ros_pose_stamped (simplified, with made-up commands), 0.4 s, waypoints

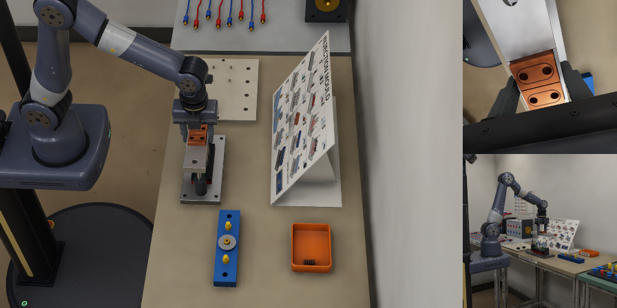R 468 -52 181, 0 0 -100, 100 2 0, 56. Base. Camera 698 -1220 1523, -8 64 -77, 100 8 -4
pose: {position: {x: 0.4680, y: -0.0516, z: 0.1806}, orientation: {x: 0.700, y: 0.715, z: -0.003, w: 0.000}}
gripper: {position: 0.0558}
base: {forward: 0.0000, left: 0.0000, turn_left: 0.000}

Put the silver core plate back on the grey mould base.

pose: {position: {x: 0.4693, y: -0.0174, z: 0.1606}, orientation: {x: 0.699, y: 0.715, z: -0.001, w: 0.002}}
gripper: {position: 0.0448}
base: {forward: 0.0002, left: -0.0003, turn_left: 0.000}
